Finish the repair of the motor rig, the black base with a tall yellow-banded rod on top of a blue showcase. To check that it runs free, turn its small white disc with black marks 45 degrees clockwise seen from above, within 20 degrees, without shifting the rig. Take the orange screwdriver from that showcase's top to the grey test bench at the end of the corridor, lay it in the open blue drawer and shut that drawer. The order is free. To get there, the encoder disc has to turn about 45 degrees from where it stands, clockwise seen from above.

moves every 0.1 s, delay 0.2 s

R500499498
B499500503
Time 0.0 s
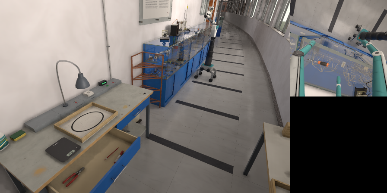C529 R937582999500600500441500420175t500404700i583548700m417548700e894550999

B498501512
B496502525
B495503537
B493504548
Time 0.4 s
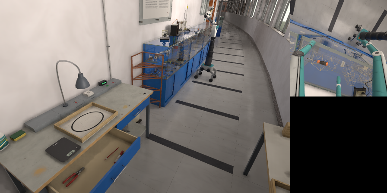C529 R934582999500600500442500418175t500404700i583548700m417548700e894550999

B491504558
B489504566
B489505572
B488505575
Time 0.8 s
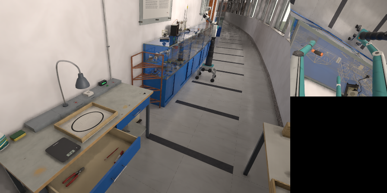C529 R912582999500600500456500410175t500404700i583548700m417548700e885550999

B488505577
B488505577
B489505575
B489504570
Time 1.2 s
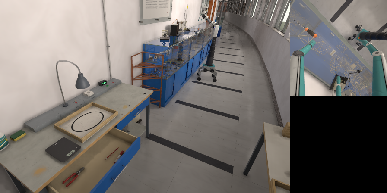C529 R887582999500600500474500403175t500404700i583548700m417548700e874550999

B490504563
B491504554
B493503544
B495502534
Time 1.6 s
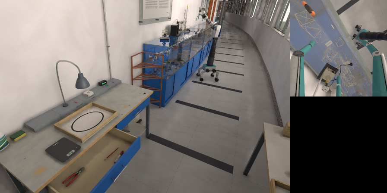C529 R861582999500600500497500400175t500404700i583548700m417548700e867550999

B497502522
R502499500
hold
hold
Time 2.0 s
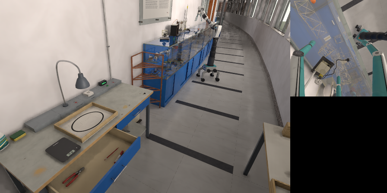C529 R852582999500600500506500400175t500404700i583548700m417548700e865550999

hold
hold
hold
R497499497500501501500t500503500i498499500m502499500e500500502
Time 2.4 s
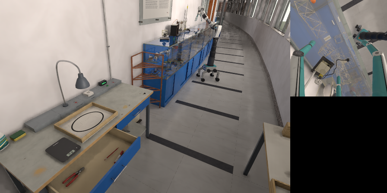C529 R852582999500600500506500400175t500404700i583548700m417548700e865550999

R493500497501502501500t500508500i493496500m507496500e501499500
R488501497501503501500t500512500i490494500m510494500e502498499
R486502496501504501500t500511500i490495500m510495500e502498499
R484502495501505502500t500511500i491495500m509495500e504496498
R482502494502505502500t500511500i491495500m509495500e506494497
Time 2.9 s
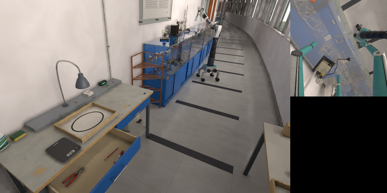C529 R850582999499600501504501400166t500411700i577545700m423545700e866549999

R481501494502505503500t500511500i491494500m509494500e508492496
R479501493502505503500t500511500i491494500m509494500e508492497
R478502493502506503500t500511500i491494500m509494500e507492498
R477502493502506502500t500511500i490495500m510495500e506493499
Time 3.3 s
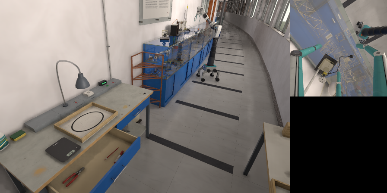C529 R843584999498600502498502400132t500428700i563536700m437536700e868547999

R477503493502506503500t500511500i490495500m510495500e501498500
R476503494502506503500t500511500i490495500m510495500e496504501
R475504494502506503500t500511500i490494500m510494500
R474504494502507503500t500505500i491495500m509495500
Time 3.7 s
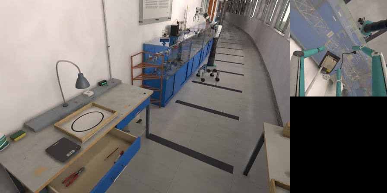C529 R835585999495600505491504400102t500444700i550529700m450529700e870545999

R474503493502507503500t500505500i496497500m504497500
R473502492502507503500t500504499i497498499m503498499
R474502492502507503500t500512498i488493498m512493498
R474503492502507503500t500500501i499500500m501500500
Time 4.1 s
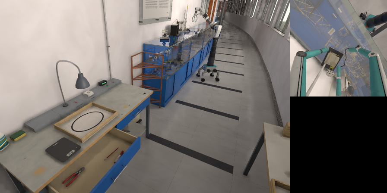C529 R827586999493600507484506401080t500453700i540523700m460523700e868548999

R474503493502507503500t500496501
R474504494502507503500
R474503494502507503500i502501500m498501500
R474503494502506503500
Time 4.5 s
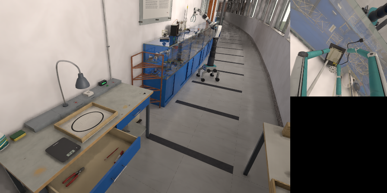C529 R816588999491599510475508404072t500457700i536521699m464521699e865552999

R476503493502506503500
R477503493502506503500
R478503494502506503500
R479502494502506503500
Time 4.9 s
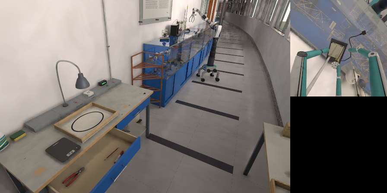C529 R806589999489598513467509406076t500456700i538522699m462522699e862556999

R480502494501505503500
R481502494501505503500e496504506
R483501494501505502500
R484501495501505502500
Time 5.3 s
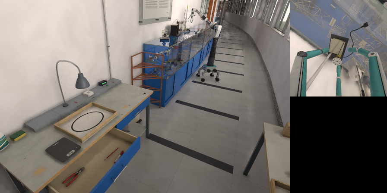C529 R798590999487598516460510409076t500456700i538522699m462522699e860559999

R486501495502504502500
R488501496501503502500
R492500497
hold
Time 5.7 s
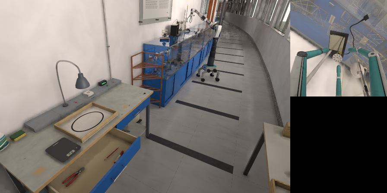C529 R792591999486597518455510411076t500456700i538522699m462522699e859560999

hold
hold
hold
hold
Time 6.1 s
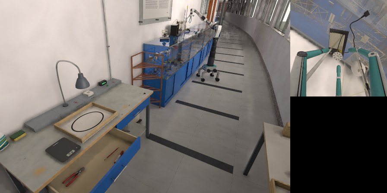C529 R790592999485597519454510412076t500456700i538522699m462522699e858561999

R502498498
R503497497
hold
R503497497
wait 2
R502499499
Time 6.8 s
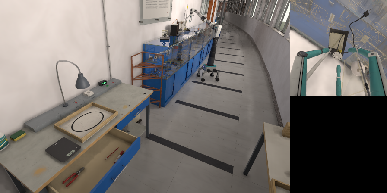C529 R790591999485597519454510412076t500456700i538522699m462522699e858560999

R500501500500501500500t500498500i502501500m498501500
R498504501499502501500
R494507502498503501500t500498500i502501500m498501500
R492508503497503501500
R491509503496503501500
R491510504496503502500
